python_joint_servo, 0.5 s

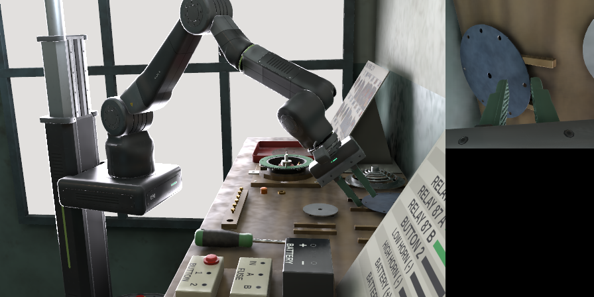R joints 17 57 56 30 37 40, 778 -211 24, 59 14 -80, -78 -18 -60, 25. Torso joints 424. Base. Camera 893 -1253 378, -38 90 -23, 92 38 -4
arm.servo_j([0.301, 0.991, 0.986, 0.528, 0.652, 0.698])
arm.gripper.move(0.025)
torso.move(0.424)
base.move(0.000, 0.000, 0.000)

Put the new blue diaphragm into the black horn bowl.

arm.servo_j([0.328, 0.975, 1.023, 0.735, 0.578, 0.500])
